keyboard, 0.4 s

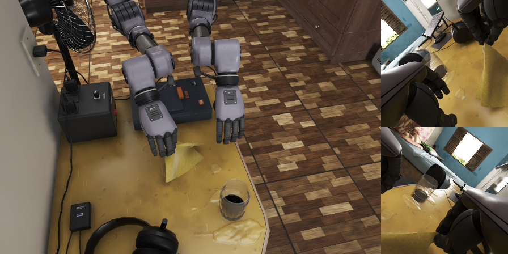R -55 629 482, 12 96 -24, 43 -27 -86, 0, tips 15 31 124, 20 45 124, 5 45 125, -11 47 121, -28 48 109. L 84 646 558, 0 100 -9, -3 9 100, 38, tips 15 -21 124, 23 -73 125, 5 -73 125, -13 -74 122, -34 -73 109. Base. Camera 733, 0 74 67, 100 0 0

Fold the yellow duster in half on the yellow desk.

R> a1 w6 i1 j1 L> a8 f2 w1 i1 q1 j3 x1
